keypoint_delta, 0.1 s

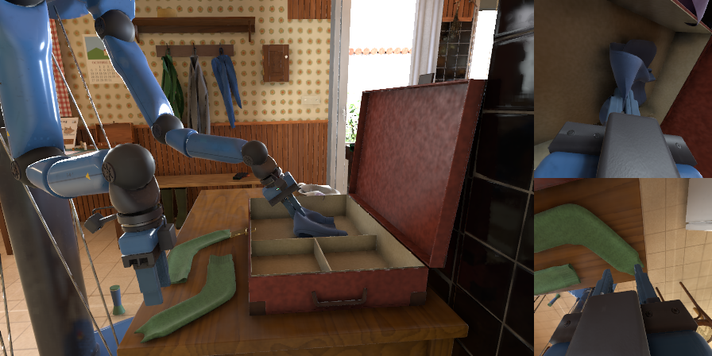R -202 315 462, 9 100 0, 6 0 -100, 40. L 87 319 824, 56 83 4, 82 -56 4, 8. Base. Camera 388, -1 24 97, 100 2 0

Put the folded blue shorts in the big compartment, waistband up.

R500500500 L489512501498501499506496499 B500500500
